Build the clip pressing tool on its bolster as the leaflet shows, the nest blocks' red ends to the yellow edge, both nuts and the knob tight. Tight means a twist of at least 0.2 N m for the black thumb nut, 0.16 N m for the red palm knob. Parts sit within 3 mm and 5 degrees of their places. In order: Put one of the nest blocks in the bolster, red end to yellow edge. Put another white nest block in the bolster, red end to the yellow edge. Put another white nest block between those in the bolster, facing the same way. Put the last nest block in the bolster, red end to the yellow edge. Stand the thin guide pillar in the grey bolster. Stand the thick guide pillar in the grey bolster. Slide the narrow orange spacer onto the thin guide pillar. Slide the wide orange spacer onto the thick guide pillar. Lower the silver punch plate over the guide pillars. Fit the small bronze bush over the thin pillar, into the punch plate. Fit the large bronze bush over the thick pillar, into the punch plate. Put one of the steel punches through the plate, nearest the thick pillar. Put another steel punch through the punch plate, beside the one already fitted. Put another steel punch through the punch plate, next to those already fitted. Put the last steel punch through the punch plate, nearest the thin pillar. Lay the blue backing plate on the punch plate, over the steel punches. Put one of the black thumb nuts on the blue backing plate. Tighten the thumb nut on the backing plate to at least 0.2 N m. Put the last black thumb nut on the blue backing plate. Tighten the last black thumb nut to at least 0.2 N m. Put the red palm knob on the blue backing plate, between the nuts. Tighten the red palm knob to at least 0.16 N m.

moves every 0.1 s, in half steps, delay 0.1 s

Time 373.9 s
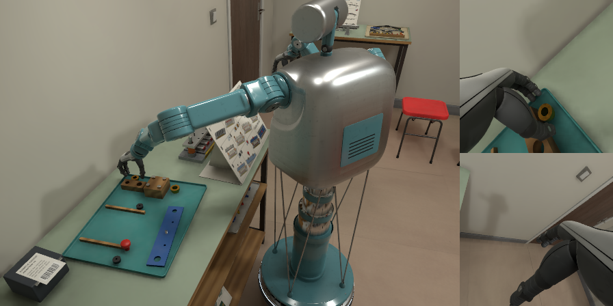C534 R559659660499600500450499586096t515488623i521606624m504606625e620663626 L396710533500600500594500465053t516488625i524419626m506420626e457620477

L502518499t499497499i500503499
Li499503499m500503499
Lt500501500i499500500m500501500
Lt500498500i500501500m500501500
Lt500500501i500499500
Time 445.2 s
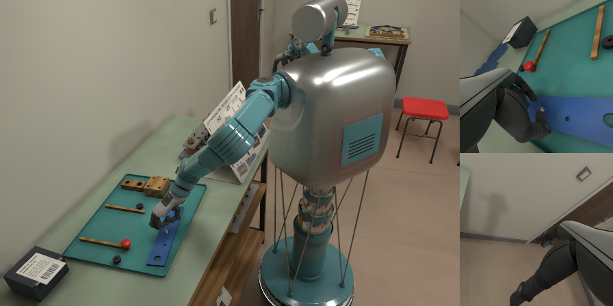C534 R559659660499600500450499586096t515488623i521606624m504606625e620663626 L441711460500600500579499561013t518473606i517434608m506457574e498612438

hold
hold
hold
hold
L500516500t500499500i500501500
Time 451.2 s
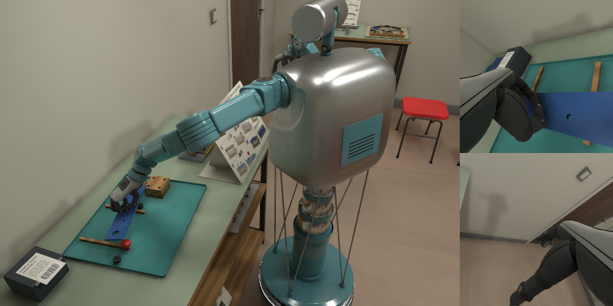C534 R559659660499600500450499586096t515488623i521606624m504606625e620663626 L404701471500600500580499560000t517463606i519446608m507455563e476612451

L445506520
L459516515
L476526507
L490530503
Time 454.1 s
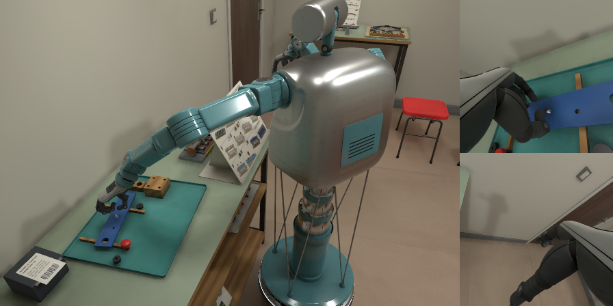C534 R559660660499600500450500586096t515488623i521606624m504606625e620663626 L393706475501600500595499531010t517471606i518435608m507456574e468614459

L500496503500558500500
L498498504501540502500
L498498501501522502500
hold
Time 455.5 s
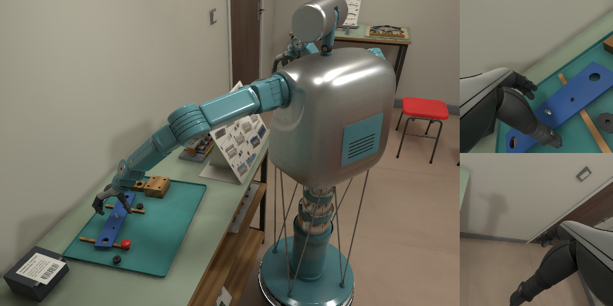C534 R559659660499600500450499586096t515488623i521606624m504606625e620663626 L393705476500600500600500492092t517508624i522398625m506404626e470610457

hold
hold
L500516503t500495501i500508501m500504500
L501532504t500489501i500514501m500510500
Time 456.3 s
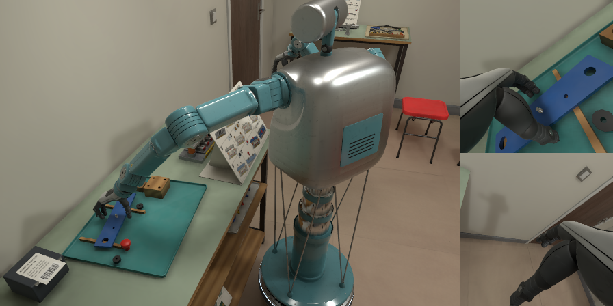C534 R559659660499600500450500586096t515488623i521606624m504606625e620663626 L393712477500600500600500492075t516498625i523409626m506407625e467614460

L500500500500500500500t500493500i500504500
Lt500498500i500501500m500502500
Lt500494500i500503500m500504500
Lt500499500m500503500
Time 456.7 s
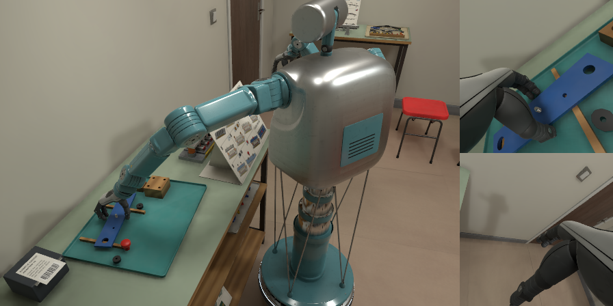C534 R559659660499600500450499586096t515488623i521606624m504606625e620663626 L393713477500600500600500492066t515492625i523412626m506411625e467614461

Lt500496500i500504500m500505500
Lt500496500i500504500m501505500
Li501505500m501505500
Lt500501500i501505500m500505500
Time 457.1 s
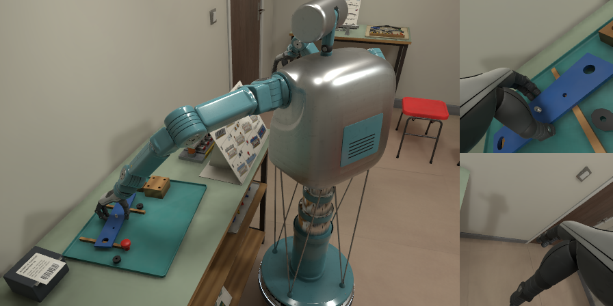C534 R559659660499600500450499586096t515488623i521606624m504606625e620663626 L393713477500600500600500492057t515489625i523417625m506417625e467614461

Lt500502500i500505500m500502500
Lt500492499i499503499m500503499
Lt501481498i499506499m500507498
Lt502473496i499509499m499510498
L500500500t502476496i499510499
Lt501475496i499513499m500513498
hold
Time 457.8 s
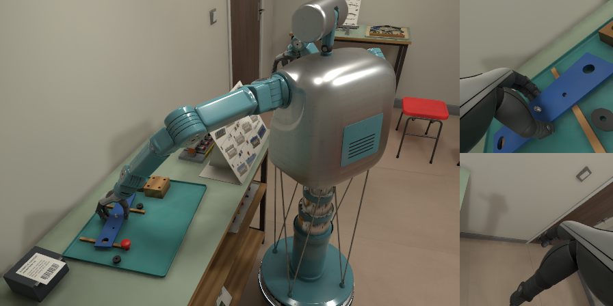C534 R559659660499600500450499586096t515488623i521606624m504606625e620663626 L393713477500600500600500492052t515487624i523420625m507420625e467614461

Lm500513497
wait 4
L502498499
L502494499
L502490499
L501480502
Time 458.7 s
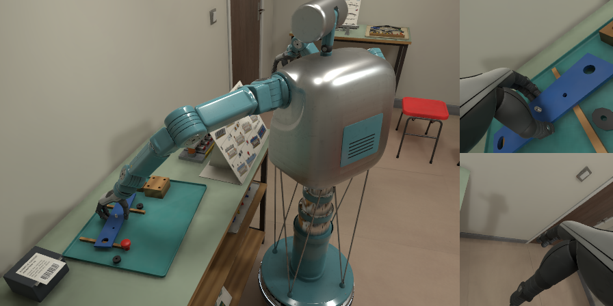C534 R559659660499600500450500586096t515488623i521606624m504606625e620663626 L393712476500600500600500492052t515487624i524420626m507420625e467614461

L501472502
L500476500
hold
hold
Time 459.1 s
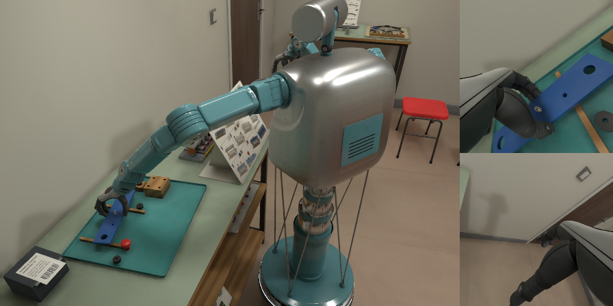C534 R559659660499600500450499586096t515488623i521606624m504606625e620663626 L393708476500600500600500492052t515487624i524420626m507420625e468612459

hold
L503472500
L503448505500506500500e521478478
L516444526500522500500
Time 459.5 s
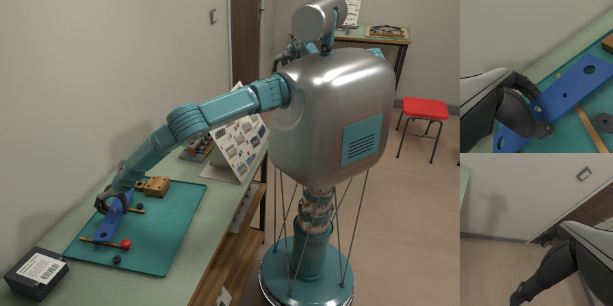C534 R558659660499600500450500586096t515488623i521606624m504606625e620663626 L393704477500600500600500491052t515487624i524420626m507420625e469610458

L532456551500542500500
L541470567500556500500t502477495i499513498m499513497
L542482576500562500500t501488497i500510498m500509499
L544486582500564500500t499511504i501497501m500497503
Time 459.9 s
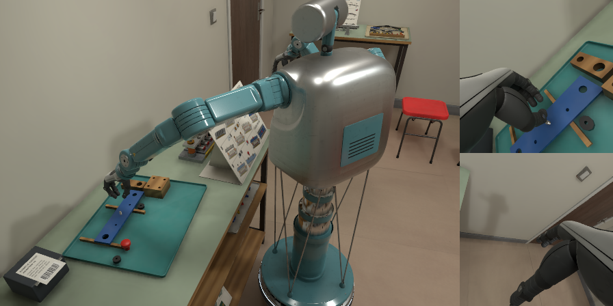C534 R559660660499600500450500586096t515488623i521606624m504606625e620663625 L401696490500600499589500455009t517460620i523436623m506436622e474605453

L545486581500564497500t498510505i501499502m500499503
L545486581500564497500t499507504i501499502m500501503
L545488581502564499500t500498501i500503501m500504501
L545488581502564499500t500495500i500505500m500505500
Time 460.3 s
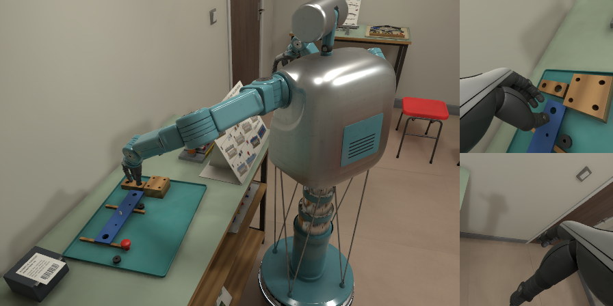C534 R559659660499600500450500586096t515488623i521606624m504606625e620663625 L409693505500600499564499423019t515469625i524435626m506435626e476610451

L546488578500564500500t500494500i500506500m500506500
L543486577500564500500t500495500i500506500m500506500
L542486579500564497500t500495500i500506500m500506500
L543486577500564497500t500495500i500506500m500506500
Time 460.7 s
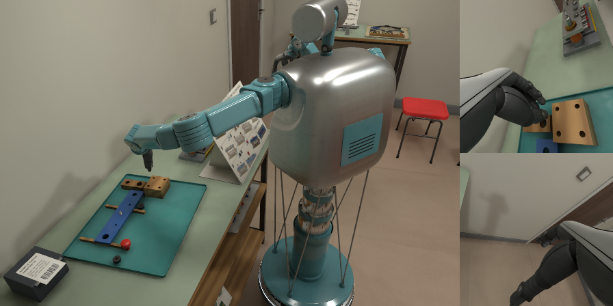C534 R559659660499600500450499586096t515488623i521606624m504606625e620663625 L419690521500600499521499402006t516463625i524441626m506442626e472615454

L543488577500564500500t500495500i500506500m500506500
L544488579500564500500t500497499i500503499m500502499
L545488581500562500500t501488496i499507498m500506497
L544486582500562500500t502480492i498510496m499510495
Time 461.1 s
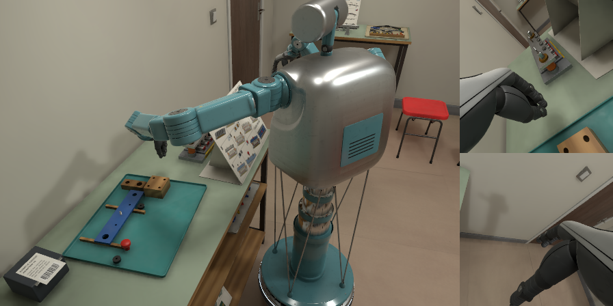C534 R559659660499600500450499586096t515488623i521606624m504606625e620663625 L428687538500600499474499403000t516458624i524447625m506448625e464616464

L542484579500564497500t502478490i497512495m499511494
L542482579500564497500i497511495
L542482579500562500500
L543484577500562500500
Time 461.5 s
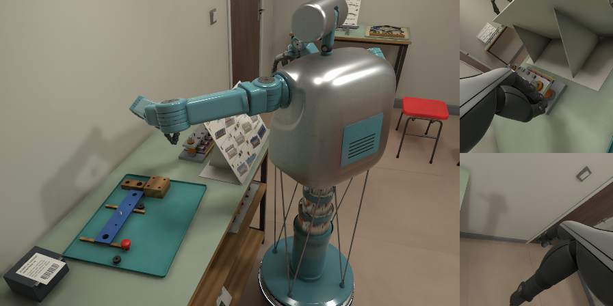C534 R559659660499600500450499586096t515488623i521606624m504606625e620663626 L437684555500600500433500426000t516453623i524449625m506451624e455616481

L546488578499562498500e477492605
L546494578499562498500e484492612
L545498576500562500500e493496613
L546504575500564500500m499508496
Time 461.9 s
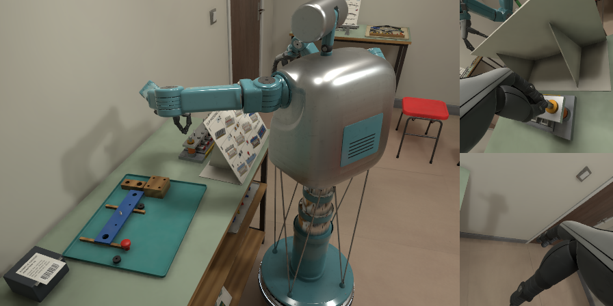C534 R559659660499600500450499586096t515488623i521606624m504606625e620663626 L447681572500600499406500465000t516453623i525449625m506451624e450614503

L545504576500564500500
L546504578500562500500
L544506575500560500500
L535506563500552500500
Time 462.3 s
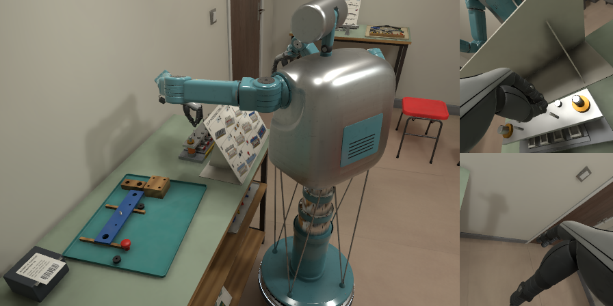C534 R559659660499600500450499586096t515488623i521606624m504606625e620663626 L458682590501600499401501517000t515453623i525449625m505451624e455617535

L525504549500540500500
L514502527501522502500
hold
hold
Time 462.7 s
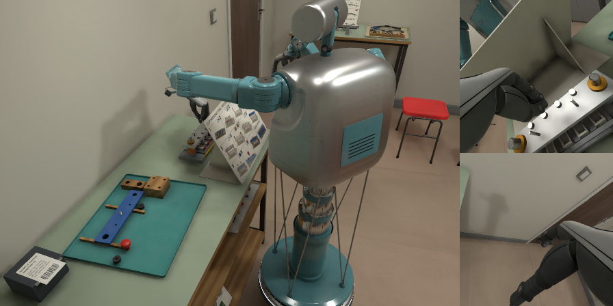C534 R559660660499600500450500586096t515488623i521606624m504606625e620663626 L461683597500600499406501535000t516453622i525449625m505452624e460619545

hold
hold
hold
L491500484500480500500t502488494i497506497m501504497e485490472
L481498467500458500500t500509501i500491501m501487502e469484439
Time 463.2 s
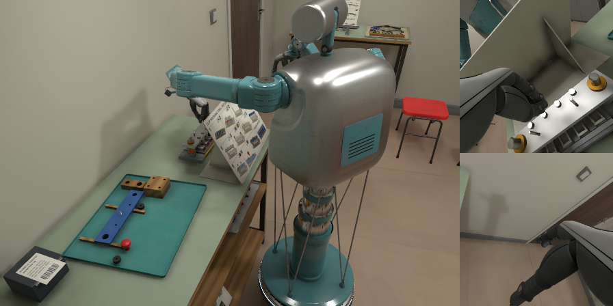C534 R559660660499600500450500586096t515488623i521606624m504606625e620663626 L461683596500600500406500534000t516452622i525449625m505452624e460618545

L471498449500436500500t500531503i502472502m501470503
L466498438500420500500t499538503i501471501m500468502
L464496432500412500500t499533500i499479499m500477500
L463494431500412500500i498486498m500486499
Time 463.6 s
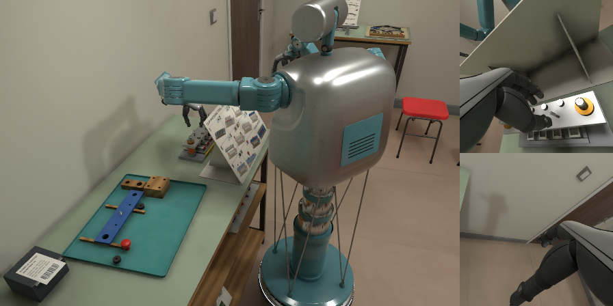C534 R559660660499600500450500586096t515488623i521606624m504606625e620663625 L455683585499600499401499484046t515483626i526422627m506422626e452616526

L462496429502412499500t500508499
L459498429502410499500
L458500424500410500500t500501500i500499500
L457502420500410500500
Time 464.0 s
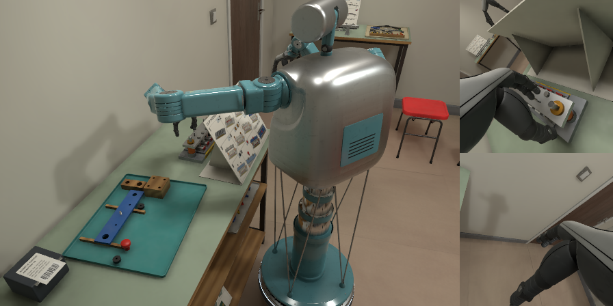C534 R559659660499600500450500586096t515488623i521606624m504606625e620663625 L446682570500600499433499426068t515495624i524412625m506412625e451615495

L454512415500410500500
L450520410500412500500e555508394
Re498502501 L450524406500412500500e557512405
L448524404500412500500e558508416
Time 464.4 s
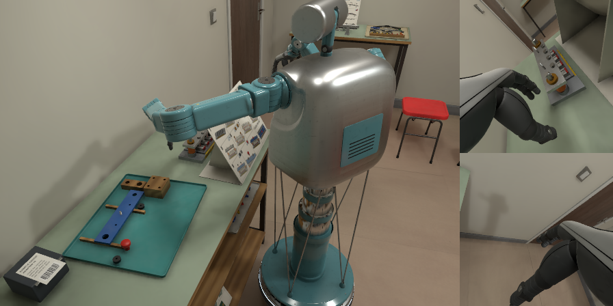C534 R559660660499600500450500586096t515488623i521606624m504606625e620663626 L436685551500600499493499400068t515495624i524412625m506412625e461616470

L444526398500412500500e556498430
L441528390500416500500e551496444
L442528392500422500500e543496457
L442528392500428500500e537502466
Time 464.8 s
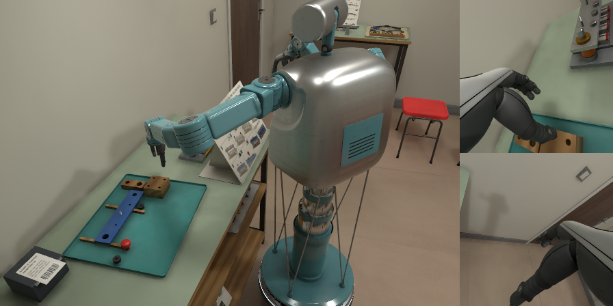C534 R559659660499600500450499586096t515488623i521606624m504606625e620663625 L424691529500600500553499415068t515495624i524412625m506412625e473617454

L440528393498436501500e532506472
L441528394498442501500e525510480
L441526394500448500500e516514488
L442526392500454500500
